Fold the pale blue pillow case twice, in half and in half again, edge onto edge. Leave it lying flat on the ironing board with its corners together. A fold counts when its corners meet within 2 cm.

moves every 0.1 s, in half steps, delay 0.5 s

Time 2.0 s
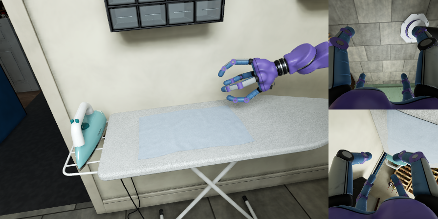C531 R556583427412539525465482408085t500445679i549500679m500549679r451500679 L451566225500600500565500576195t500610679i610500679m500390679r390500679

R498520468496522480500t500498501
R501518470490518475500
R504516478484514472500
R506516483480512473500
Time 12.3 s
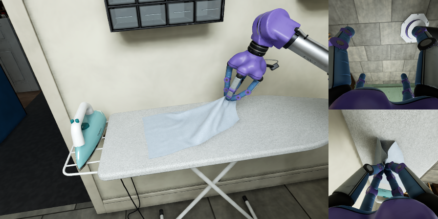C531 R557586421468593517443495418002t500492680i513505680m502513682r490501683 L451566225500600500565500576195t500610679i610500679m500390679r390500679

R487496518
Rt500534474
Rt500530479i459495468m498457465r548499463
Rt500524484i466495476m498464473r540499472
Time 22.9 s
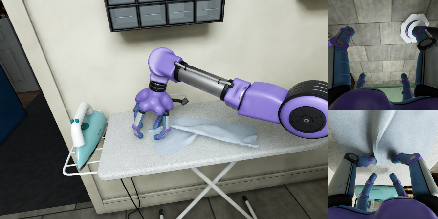C531 R476610397473596499440482422063t500459679i542501678m500542679r459500679 L451566225500600500565500576195t500610679i610500679m500390679r390500679

R504508497t500504501i497498501m500495500r505500500
R504508497t500504501i497498501m500495500r505500500
R505510498t500504501i497499501m500495500r505500500
R505510498t500505500i496499501m500495500r505500500
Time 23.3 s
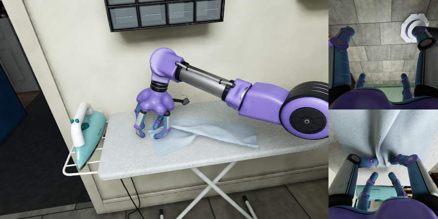C531 R477610397472596499441482421050t500466678i536502678m500536679r464500679 L451566225500600500565500576195t500610679i610500679m500390679r390500679

Rt500505500i496498501m500495500r505500500
R504510500t500505500i496498501m500495500r505500500
R504510500t500504501i496498501m500495500r506500500
R505508498t500504501i496498501m500494500r506500500
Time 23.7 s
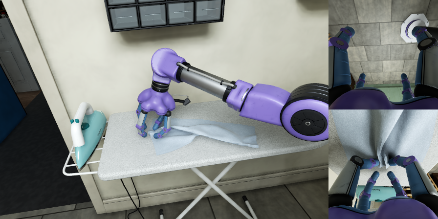C531 R478610397472596499441482421039t500472679i531502678m500530679r470500679 L452566225500600500565500576195t500610679i610500679m500390679r390500679

R505508498t500504501i496498501m500494500r506500500
R504510500t500505500i495498500m500494499r506500499
R504510500t500505500i495498500m500494499r506500499
Rt500505500i495498500m500494500r506500500
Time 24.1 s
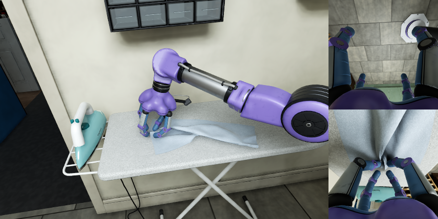C531 R479611397472596499441482421027t500478678i524502678m500525679r476500679 L452566225500600500565500576195t500610679i610500679m500390679r390500679

R504508497t500504500r505500500
R505508498t500504501i496499501m500495500r505500500
R505510498t500504500i496499500m500494499r506500499
R505510498t500505500i500498500m500494499r506500499
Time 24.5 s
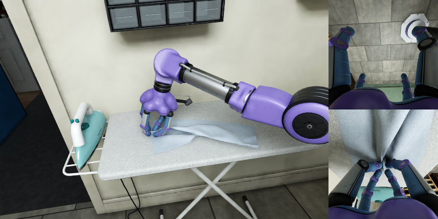C531 R480611398472596499441482421015t500484679i519502678m500519679r482500679 L452566225500600500565500576195t500610679i610500679m500390679r390500679

R505512498t500500499m500494499r507500499
R507512499m500492499r508500500
R508512497m500493500r509500500
R507512499m500497498r511500498
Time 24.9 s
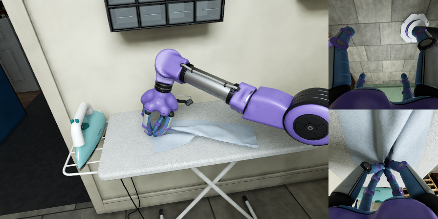C531 R480611398472596499441482421005t500489679i515502679m500514679r486500680 L451566225500600500565500576195t500610679i610500679m500390679r390500679

Rt500511494i485497492m499480487r522500485
Rt500522486i469497479m499464472r538500469
Rt500531477i457497465m499452457r548500453
Rm499453458r547499456
